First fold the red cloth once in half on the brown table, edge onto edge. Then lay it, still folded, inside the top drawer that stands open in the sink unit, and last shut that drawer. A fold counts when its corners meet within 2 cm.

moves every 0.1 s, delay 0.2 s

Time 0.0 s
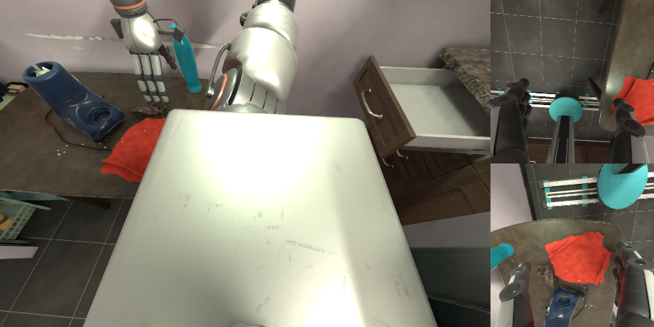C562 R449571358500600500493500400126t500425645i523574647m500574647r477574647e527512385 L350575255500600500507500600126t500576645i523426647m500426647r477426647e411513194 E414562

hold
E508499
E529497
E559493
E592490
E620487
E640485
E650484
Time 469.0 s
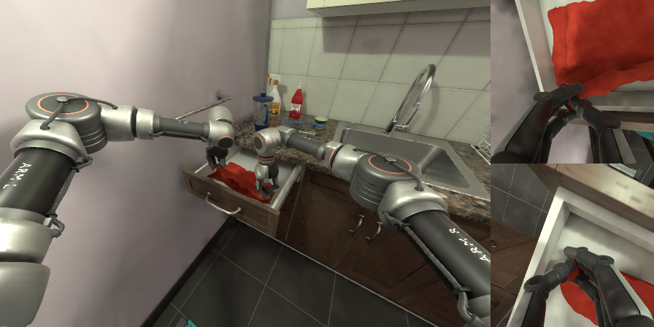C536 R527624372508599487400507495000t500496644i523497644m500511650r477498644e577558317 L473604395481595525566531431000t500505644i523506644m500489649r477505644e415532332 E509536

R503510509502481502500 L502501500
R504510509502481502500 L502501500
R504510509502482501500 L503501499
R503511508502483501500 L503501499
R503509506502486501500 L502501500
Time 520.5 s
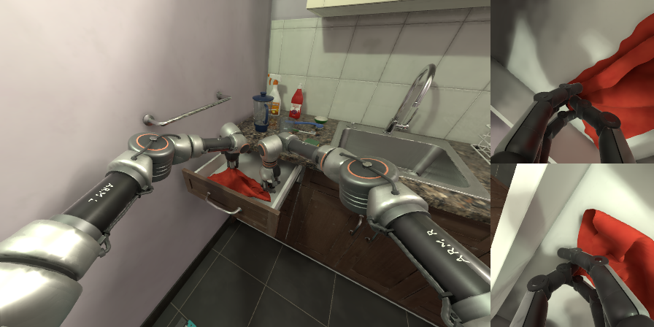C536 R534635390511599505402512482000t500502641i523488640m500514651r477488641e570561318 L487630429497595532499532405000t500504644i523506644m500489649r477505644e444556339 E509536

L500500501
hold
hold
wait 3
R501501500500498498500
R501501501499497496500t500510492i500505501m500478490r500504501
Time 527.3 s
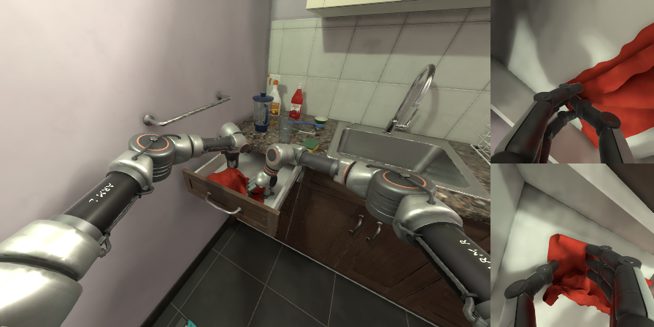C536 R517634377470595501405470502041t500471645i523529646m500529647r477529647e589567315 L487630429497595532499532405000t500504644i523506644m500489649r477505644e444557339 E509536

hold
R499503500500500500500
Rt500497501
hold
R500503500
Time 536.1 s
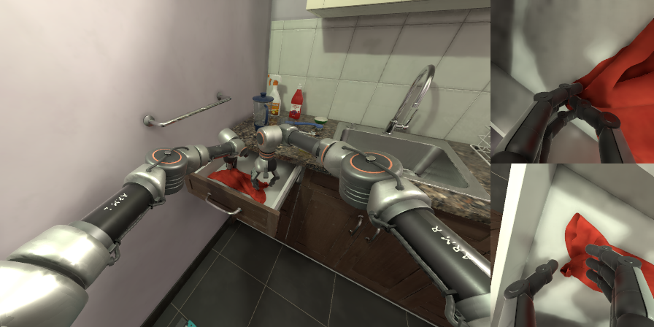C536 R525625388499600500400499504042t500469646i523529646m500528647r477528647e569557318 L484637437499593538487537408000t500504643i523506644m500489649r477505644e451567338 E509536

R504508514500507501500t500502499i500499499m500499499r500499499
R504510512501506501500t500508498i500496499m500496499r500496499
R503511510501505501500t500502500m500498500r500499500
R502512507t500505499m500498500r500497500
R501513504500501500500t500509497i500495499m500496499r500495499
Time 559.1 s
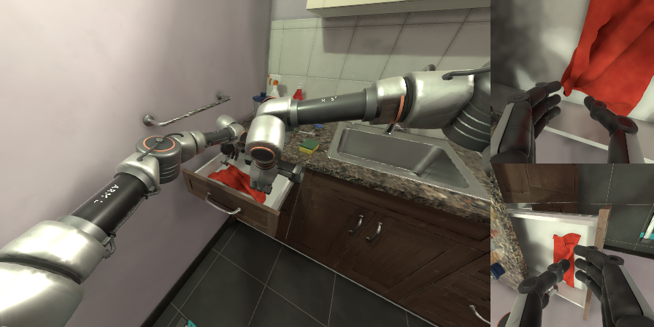C536 R520591353510590543461543419006t500488645i523511647m500511647r477511646e590513305 L483624432498596527452523415035t500528645i523475647m500474646r477475647e449558339 E509536

R491500502500498500500 L485500499500498500500 B500499491
R488500502500497500500 L481500499500497500500 B499498488
R485500502500497500500 L477500499500497500500 B499498486
R483499502500497500500 L475500497500497500500e475493500 B500498485
R481500503500497500500 L472500497500497500500 B499498483
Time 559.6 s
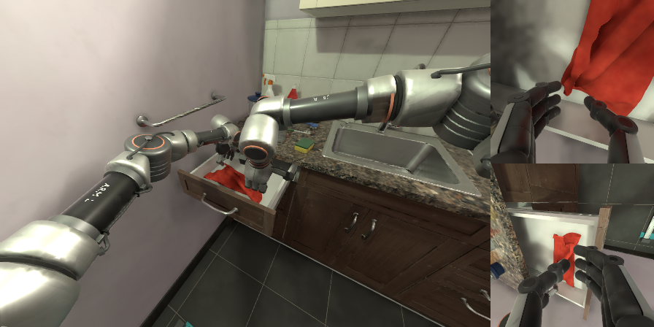C536 R515591354508590543464543417006t500487645i523511647m500511647r477511646e586513306 L475624432497596527455523414035t500528645i523475647m500474646r477475647e440556339 E509536

R479501503500496500500 L469501497499496500500 B499497481
R478500501500496500500 L467499496500496500500 B499497480
R478500501500496501500 L466500495500496500500 B499497479
R476500501501495501500 L464500493500496500500 B499496478
R475500501500495500500e491502501 L463500494500495500500e471494493 B499496477
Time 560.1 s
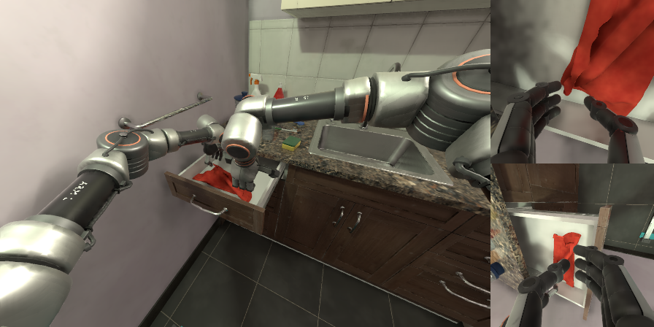C536 R505590355506590543469543415006t500487645i523511647m500511647r477511646e578515308 L460624430495596527461523411035t500528645i523475647m500474646r477475647e427554338 E509536

R475500500500495500500e479502502 L462500492500495500500e471494492 B499497476
R474500500500495500500e478502501 L463500492499495500500e471496491 B499497476
R473500499501495500500e480504501 L462500491499495500500e472497490 B500497477
R475500500500496500500 L463500491500495500500e472498489 B499497477
R476500499500496500500 L465500490500496500500e472497487 B499496477
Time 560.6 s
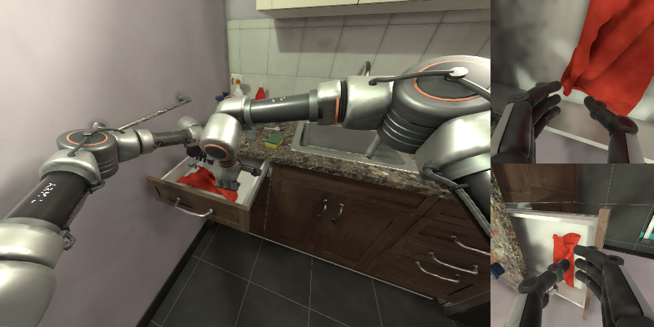C536 R490590355501590544477543413006t500487645i523511647m500511647r477511646e567517310 L438624426493596526469523407035t500528645i523475647m500474646r477475647e408551334 E509536

R476500497500495500500 L466500489500496500500e475498488 B500496478
R478500497500495500500 L468500490500496500500e477498488 B499497480
R479500498500496501500 L470501490500496500500e479499489 B499497481
R479500497501497501500 L471500490500496500500e481499489 B500497482
R483500498501497500500 L475500491499497500500e485499491 B500498484
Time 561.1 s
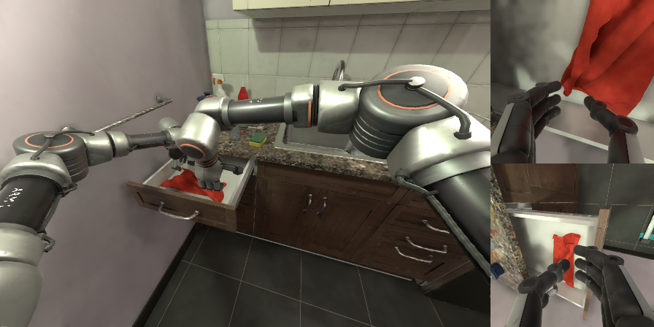C536 R477590354498590543485543411006t500487645i523511647m500511647r477511646e556519310 L419624420490596526477523405035t500528645i523475647m500474646r477475647e394550327 E509536

R485500498500497500500 L479500492499497500500 B500498485
R486500497500497500500 L481500492 B500498487
R489500498 L484500493500498500500 B500498490
R492500498500499500500 L488500495 B500499492
R494500499500499500500 L492500497500499500500 B500499494
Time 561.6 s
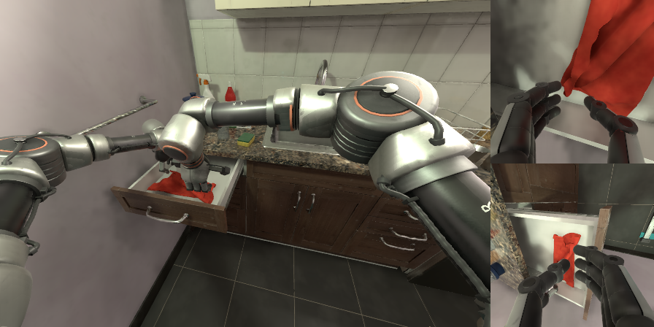C536 R468590353495590544490543410006t500487645i523511647m500511647r477511646e550521309 L407624416489596524482522404035t500528645i523475647m500474646r477475647e386550321 E509536

R496500500500499500500 L495500498
hold
hold
hold
hold
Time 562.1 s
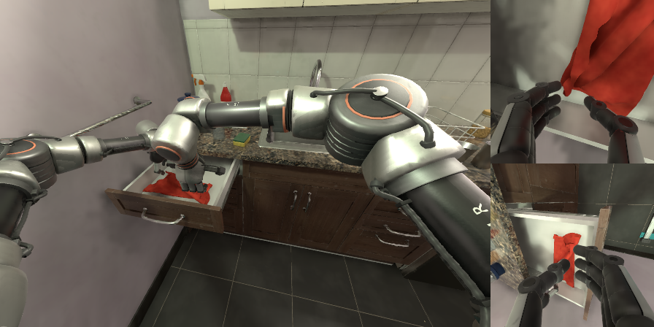C536 R466590353495590544491543410006t500487645i523511647m500511647r477511646e548521309 L403624414489596524483522404035t500528645i523475647m500474646r477475647e384550320 E509536

L499501502502501500500t500498500i500501500m500501500r500501500
R500500500 L497502505504503499500t500492500i500507500m500506500r500507500
L495504507506504499500t500488500i500511500m500511500r500511500
L494505508507505498500t500495499i500502500m500502500r500502500
L495506509507506498500t500498500i500501500m500501500r500501500
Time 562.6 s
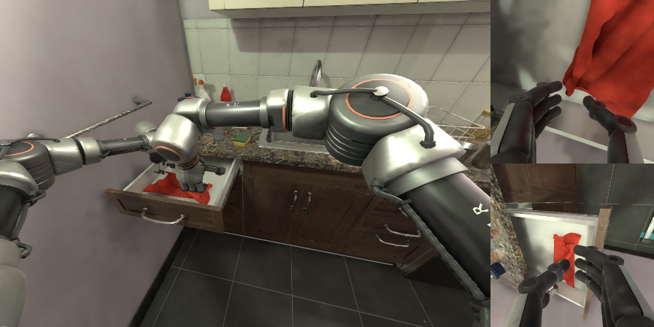C536 R466590353495590544491543410006t500487645i523511647m500511647r477511646e548521309 L402625416491595530480528406026t500523645i523479647m500479647r477480647e383551319 E509536

L495506509507506499500t500496500i500504500m500504500r500504500
L495507509505505499500t500495498i500504499m500503499r500503499
L496509508503505499500t500491497i500506499m500505499r500505499
L498510507501504500500t500498500i500502500m500503500r500502500
L499510506499503501500t500497500i500502500m500501500r500501500
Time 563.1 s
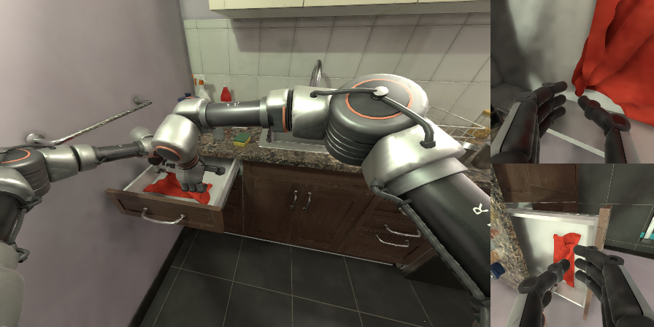C536 R466590353495590544491543410006t500487645i523511647m500511647r477511646e548521309 L400628421496592539472537411016t500517645i523484646m500483646r477484646e381554317 E509536

L499510506498502501500t500502502m500500501r500500501
L500510506497501501500t500499500m500501500r500501500
L500509504497500501500t500502500
L501508503497500500500t500501500m500501500r500501500
L500506502498500500500
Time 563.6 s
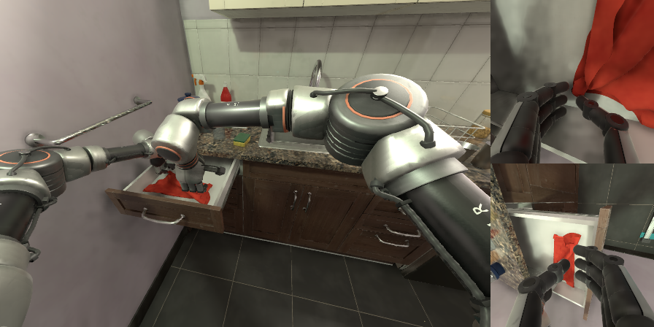C536 R466590353495590544491543410006t500487645i523511647m500511647r477511646e548521309 L399633424497593536468534411012t500515645i523486646m500485646r477485647e385557321 E509536

L500504502
L499502501499500501500
Lt500501501
L500502500
Lt500502501
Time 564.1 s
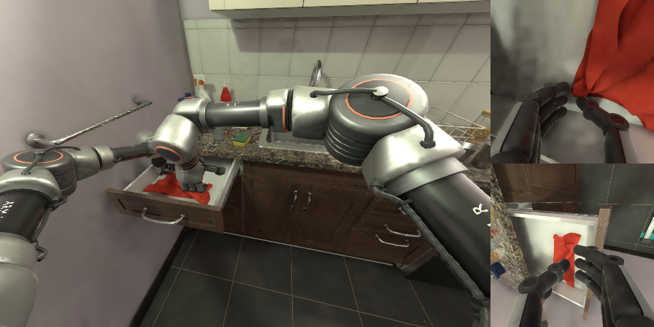C536 R466590353495590544491543410006t500487645i523511647m500511647r477511646e548521309 L399635425496594534468531410011t500515644i523486646m500486646r477486647e389558323 E509536

hold
L500502501
L501502502501500500500t500503501
L502502502
L502501502501500500500
L503501502502500499500t500503501
L503500502502500499500
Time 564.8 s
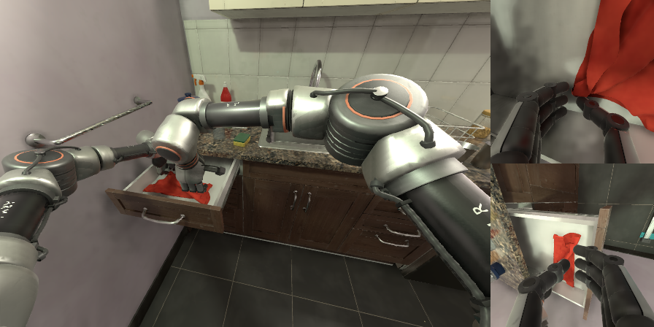C536 R466590353495590544491543410006t500487645i523511647m500511647r477511646e548521309 L400635426496594534468531411012t500515645i523486646m500486646r477486647e389558324 E509536

L503498501503500499500t500502501
L502495499503499499500
L500492497503498499500t500500501e491492494
L501491495503498499500t500499499
L501491492501497499500t500498499
